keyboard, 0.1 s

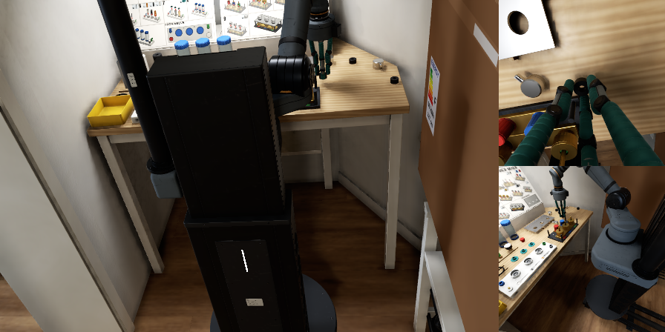R 143 764 1499, 0 100 1, 91 -1 42, 26. Base. Camera 1632, -9 60 79, 99 15 0

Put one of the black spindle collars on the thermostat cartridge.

> a8 r12 s3 x4
